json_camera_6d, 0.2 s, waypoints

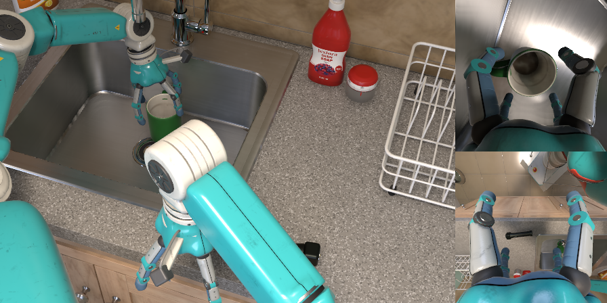R -46 146 912, 0 64 77, -43 -69 58, 126, tips 0 -73 123, 72 0 123, 0 72 123, -72 0 123. L -151 -105 1548, 21 75 63, 76 28 -59, 106, tips 0 60 123, 59 0 123, 0 -59 123, -59 0 123. Camera 1215, 0 -64 -77
{"right": {"position": [-0.046, 0.146, 0.912], "rotation": [-0.903, 0.327, -0.279, -0.430, -0.692, 0.580], "gripper": 0.126, "thumb": [0.000, -0.073, 0.123], "index": [0.072, 0.000, 0.123], "middle": [0.000, 0.072, 0.123], "ring": [-0.072, 0.000, 0.123]}, "left": {"position": [-0.151, -0.105, 1.548], "rotation": [0.615, -0.597, 0.515, 0.761, 0.279, -0.585], "gripper": 0.106, "thumb": [0.000, 0.060, 0.123], "index": [0.059, 0.000, 0.123], "middle": [0.000, -0.059, 0.123], "ring": [-0.059, 0.000, 0.123]}}

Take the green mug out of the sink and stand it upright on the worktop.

{"right": {"position": [-0.046, 0.146, 0.912], "rotation": [-0.903, 0.327, -0.278, -0.430, -0.692, 0.580], "gripper": 0.126, "thumb": [0.000, -0.073, 0.123], "index": [0.072, 0.000, 0.123], "middle": [0.000, 0.072, 0.123], "ring": [-0.072, 0.000, 0.123]}, "left": {"position": [-0.148, -0.090, 1.562], "rotation": [0.614, -0.597, 0.516, 0.762, 0.281, -0.583], "gripper": 0.106, "thumb": [0.000, 0.060, 0.123], "index": [0.060, 0.000, 0.123], "middle": [0.000, -0.060, 0.123], "ring": [-0.060, 0.000, 0.123]}}
